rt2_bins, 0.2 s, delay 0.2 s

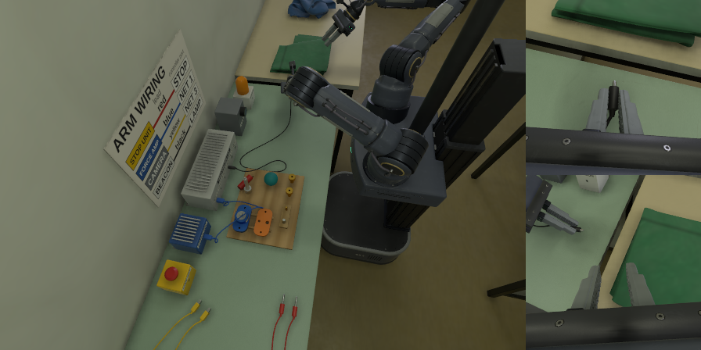R 342 -419 204, 64 30 -71, 43 -90 0, 30. L 454 -252 71, 11 -72 -68, -99 -16 0, 12. Base. Camera 290 758 982, 19 -49 -85, -97 -22 -8

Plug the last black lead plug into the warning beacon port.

0 128 128 128 128 128 128 186 141 134 126 128 129 168 255 128 128 128
